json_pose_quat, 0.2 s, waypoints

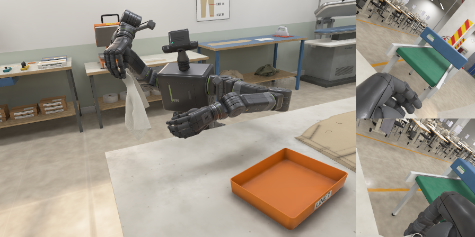R 630 8 1193, 17 9 -98, 99 0 17, 0, tips 15 41 125, 23 48 125, 6 48 126, -13 47 122, -28 49 109. L 629 193 1036, 9 -96 -26, -100 -9 0, 31, tips 15 -24 125, 21 -70 125, 4 -70 125, -13 -71 121, -27 -72 109. Camera 1380 584 1407, -83 -41 -39, -42 91 -6
{"right": {"position": [0.630, 0.008, 1.193], "rotation": [0.030, 0.701, 0.707, 0.092], "gripper": 0.000, "thumb": [0.015, 0.041, 0.125], "index": [0.023, 0.048, 0.125], "middle": [0.006, 0.048, 0.126], "ring": [-0.013, 0.047, 0.122], "little": [-0.028, 0.049, 0.109]}, "left": {"position": [0.629, 0.193, 1.036], "rotation": [0.411, 0.585, -0.536, 0.450], "gripper": 0.031, "thumb": [0.015, -0.024, 0.125], "index": [0.021, -0.070, 0.125], "middle": [0.004, -0.070, 0.125], "ring": [-0.013, -0.071, 0.121], "little": [-0.027, -0.072, 0.109]}}

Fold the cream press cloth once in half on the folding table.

{"right": {"thumb": [0.019, 0.072, 0.110], "index": [0.019, 0.033, 0.118], "middle": [0.005, 0.038, 0.121]}, "left": {"middle": [0.004, -0.069, 0.125], "ring": [-0.012, -0.070, 0.122], "little": [-0.027, -0.073, 0.109]}}
